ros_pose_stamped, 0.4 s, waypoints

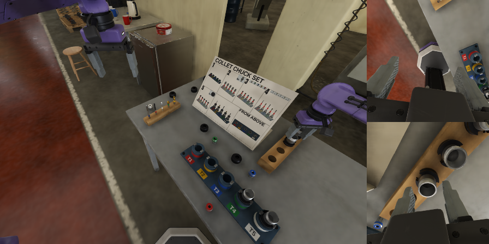R 494 -478 971, 0 0 -100, -7 -100 0, 48. L 548 203 1232, 0 0 -100, 0 -100 0, 94. Base. Head 0 49. Camera 128 0 1471, 66 0 -75, 0 -100 0
right_pose: {position: {x: 0.4936, y: -0.4784, z: 0.9710}, orientation: {x: 0.999, y: -0.034, z: -0.001, w: 0.001}}
right_gripper: {position: 0.0481}
left_pose: {position: {x: 0.5481, y: 0.2026, z: 1.2325}, orientation: {x: 1.000, y: 0.002, z: -0.002, w: 0.002}}
left_gripper: {position: 0.0940}
base: {forward: 0.0000, left: 0.0000, turn_left: 0.000}
head: {pan: -0.001, tilt: 0.849}

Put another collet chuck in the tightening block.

right_pose: {position: {x: 0.4939, y: -0.4773, z: 0.9460}, orientation: {x: 0.999, y: -0.034, z: 0.000, w: 0.001}}
right_gripper: {position: 0.0484}
left_pose: {position: {x: 0.5480, y: 0.2027, z: 1.2325}, orientation: {x: 1.000, y: 0.002, z: -0.002, w: 0.002}}
